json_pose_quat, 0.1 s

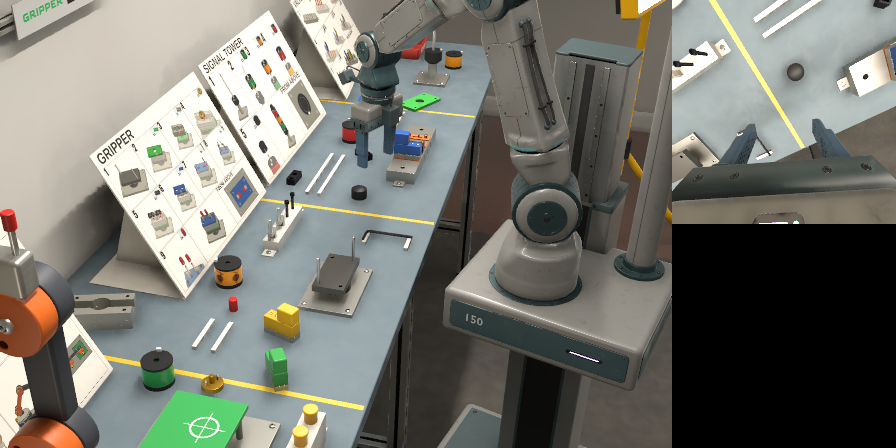R -39 -388 132, 0 -1 -100, -99 16 0, 74. Base. Camera 1366 377 899, -74 -45 -50, -52 85 0
{"arm": {"position": [-0.039, -0.388, 0.132], "rotation": [0.001, 0.647, -0.762, 0.003], "gripper": 0.074}, "base": [0.000, 0.000, 0.000]}

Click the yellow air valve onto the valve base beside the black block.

{"arm": {"position": [0.017, -0.376, 0.130], "rotation": [0.002, 0.724, -0.690, 0.002]}}
